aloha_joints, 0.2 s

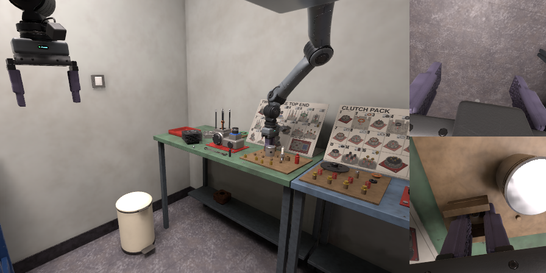R joints 9 49 -43 57 -44 -19 72, 306 -502 23, 0 0 -100, 6 100 0, 21. L joints 8 84 -22 117 -80 -11 118, 325 458 361, 0 0 -100, 0 -100 0, 94. Torso joints 698. Base. Camera -284 555 403, 70 -67 -25, -69 -72 -1
[0.144, 1.471, -0.387, 2.044, -1.399, -0.198, 2.053, 1.00, 0.158, 0.854, -0.748, 0.993, -0.762, -0.336, 1.252, 0.22, 0.698, 0.000, 0.000, 0.000]

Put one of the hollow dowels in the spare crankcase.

[0.144, 1.471, -0.387, 2.044, -1.399, -0.198, 2.053, 1.00, 0.156, 0.855, -0.748, 0.994, -0.761, -0.337, 1.252, 0.08, 0.698, 0.000, 0.000, 0.000]
